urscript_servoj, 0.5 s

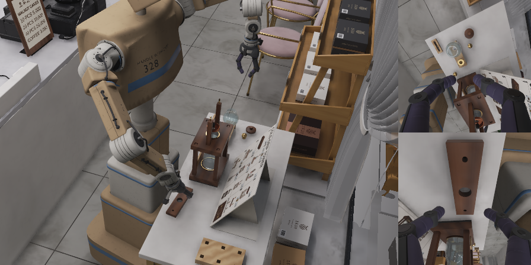R joints 59 30 -123 79 -18 3 -47, 302 -162 62, -3 47 -88, -100 -4 1, 62, tips 0 -40 146, 0 39 146. L joints 113 57 -108 123 -84 10 -35, 322 349 380, 0 0 -100, 98 -18 0, 26, tips 0 22 146, 0 -21 146. Torso joints 648. Base. Camera 915 -1232 1483, -34 67 -66, 87 49 5
servoj([1.0383, 0.5296, -2.1513, 1.3796, -0.3100, 0.0474, -0.8118]) # right
rq_move(129) # right
set_thumb([0.000, -0.040, 0.146]) # right
set_index([0.000, 0.039, 0.146]) # right
servoj([1.9641, 0.9912, -1.8903, 2.1481, -1.4590, 0.1769, -0.6143]) # left
rq_move(202) # left
set_thumb([0.000, 0.022, 0.146]) # left
set_index([0.000, -0.021, 0.146]) # left
set_torso([0.648])
set_base([0.000, 0.000, 0.0000])

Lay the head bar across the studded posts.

servoj([0.9924, 0.4865, -2.1534, 1.2629, -0.2949, 0.1110, -0.8745]) # right
rq_move(128) # right
servoj([1.9643, 0.9911, -1.8904, 2.1474, -1.4593, 0.1779, -0.6150]) # left
rq_move(201) # left
set_base([0.000, 0.000, 0.0002])
